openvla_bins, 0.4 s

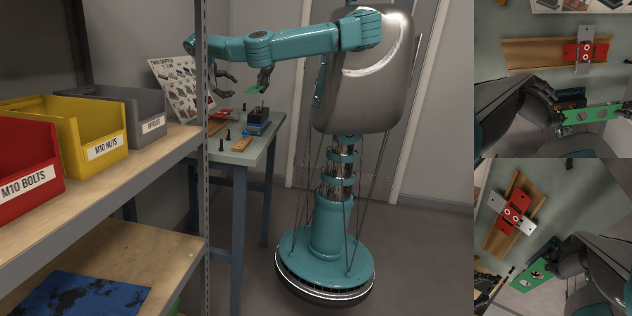R 98 -323 1354, -31 53 -79, 10 84 53, 0, tips 15 42 123, 24 47 125, 6 48 124. L -18 -289 1198, 86 15 48, 30 -92 -25, 30, tips 15 -25 124, 24 -69 125, 6 -69 125. Base. Camera 1210, 3 -93 -37

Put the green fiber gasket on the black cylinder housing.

121 139 105 121 129 130 0 128 128 128 128 128 128 128 128 128 128 131 134 134 133 102 78 128 128 128 128 128 128 128 128 128 128 128 128
